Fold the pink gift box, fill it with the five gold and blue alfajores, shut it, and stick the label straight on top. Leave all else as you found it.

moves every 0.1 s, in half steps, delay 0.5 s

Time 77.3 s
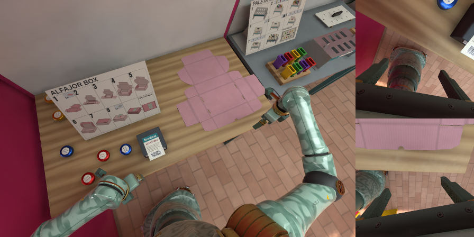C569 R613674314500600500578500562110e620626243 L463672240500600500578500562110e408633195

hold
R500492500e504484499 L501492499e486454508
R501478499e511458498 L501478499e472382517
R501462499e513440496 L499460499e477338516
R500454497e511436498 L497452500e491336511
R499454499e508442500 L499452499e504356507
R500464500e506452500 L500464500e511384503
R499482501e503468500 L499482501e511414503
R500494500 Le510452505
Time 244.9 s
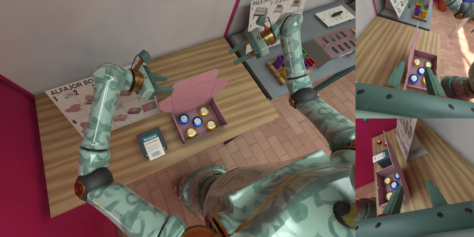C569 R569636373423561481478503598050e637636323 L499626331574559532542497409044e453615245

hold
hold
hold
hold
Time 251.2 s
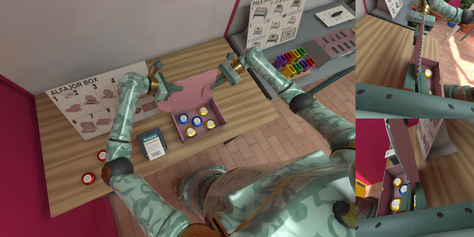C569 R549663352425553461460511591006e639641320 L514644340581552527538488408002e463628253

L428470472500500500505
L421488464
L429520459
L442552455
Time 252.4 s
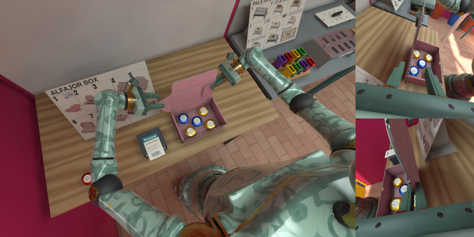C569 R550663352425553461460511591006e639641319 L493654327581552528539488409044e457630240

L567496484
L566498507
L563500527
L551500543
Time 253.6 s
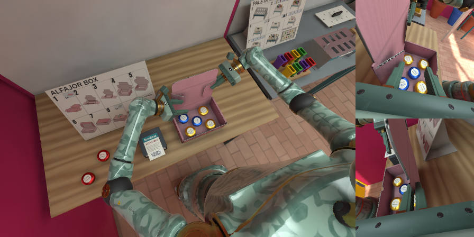C569 R550663352425553461460511591006e639641319 L519662327581552527539488409044e462638240

L431448460486472505494
L450442481483468505500
L473440492481468504497
L492440497483468505500
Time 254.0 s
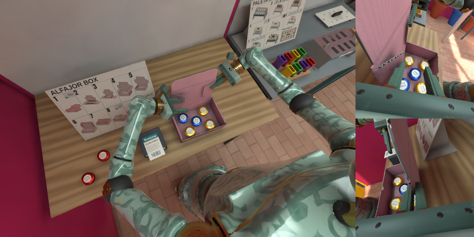C569 R550663352424553461461511591006e639641319 L517661325580553528540488409041e461638238

L503442500483468505497
L508442503484468504500
R504500496504500502500 L514446506484468504497
R509500486515500505500 L522450512483466505500
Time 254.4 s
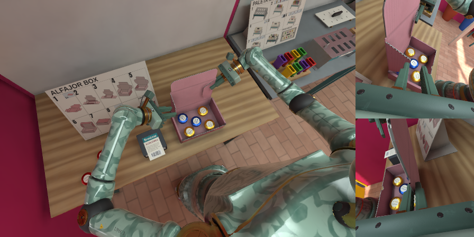C569 R549663352424553461461511591006e639641319 L505651316572559538558481420025e451628224

R512502478524500511500 L532460517483466505497
R515504475526498511500 L542468521483466505500
R515506472526498511500 L550478525483468505497
R515508472526498511500 L556484528483468505500
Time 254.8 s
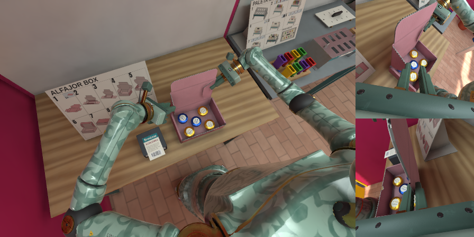C569 R549663352424553461461511591006e639641319 L504639316559566546575475439019e447619224

R514510471528498510500 L560486529483466505500
R514510471529496511500 L561486531484466504500
R512508475525496509500 L561488531484466504500
L567494531483468505500
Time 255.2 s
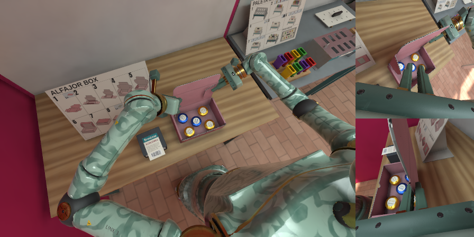C569 R551663348421553470461494592006e645646314 L510630319544574550589472464013e447612235

R504502496 L575500531483468505491
R501502499501500499500 L582506533484466506500
L582518530486468505500
L570542525489474502500
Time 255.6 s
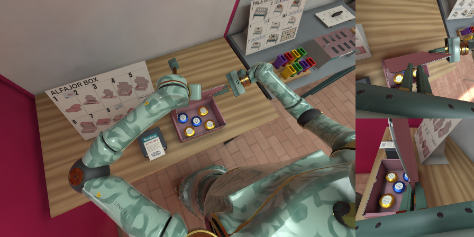C569 R553664342416551480461471588006e652651306 L523627326529582549596472490009e455604253

L547550516491482502500e557518535
L522530507e529518517
L507510502
R501502499
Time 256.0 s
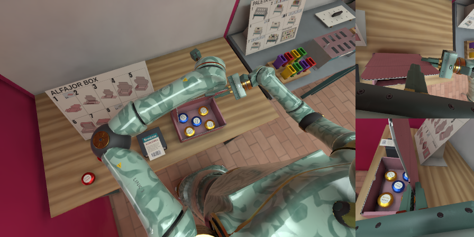C569 R554664341415550482462466586006e654653304 L538627333514589544596477517000e470593272

hold
L502502493
R503502497 L508510479
L515518467
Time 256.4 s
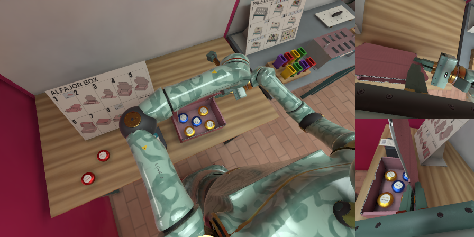C569 R554664341415550483462465586006e654653304 L549635337505592539593481532000e483593280

R502504496503498500500 L519520461
R502504496504500502500 L519520461
R503504494507500502500 L516524461499500499500
R504504496508502503500 L516528464
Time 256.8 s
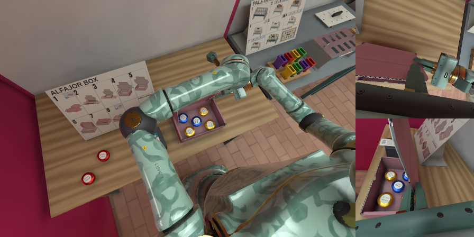C569 R554664341415550483462465586006e654653304 L549636336506592539593480531000e483594280

R503502497510502505500 L514530465
R504502496510502505500 L514532465
R504504496511502506500 L514538465
R505504493512502508500 L513544467
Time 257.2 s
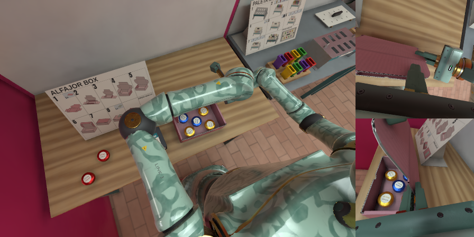C569 R555664340415550483461463584006e654653303 L553640329506591540593480531000e483594280

R505504493512502508500 L513546469
R505502493512502508500 L511544474
R505502493512502508500 L508544479
R505504493512502508500 L505542485e502536496
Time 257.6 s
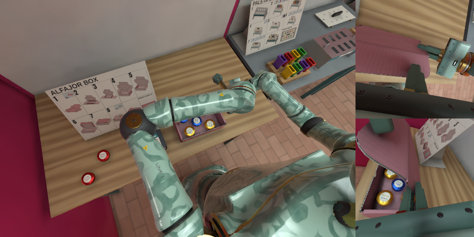C569 R555666338414549487462456581006e656655299 L555645322506591540593480532000e483596280

R506504492512502508500 L505542487
R507506490515502511500 L503546489
R506510486519500512500 L503554492
R508514482526500514500 L503560494
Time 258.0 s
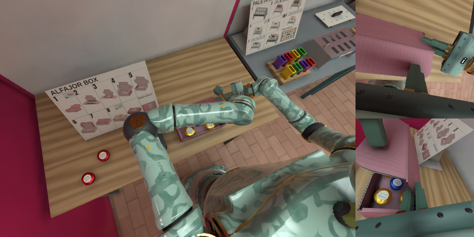C569 R556668336412547492464445575006e658658294 L558654316506591540593480531000e484601280

R508518482528500515500 L500560497
R506520480526498514500 L497554500
R506520483525498512500 L497546500
R506518483522498512500 L497538500
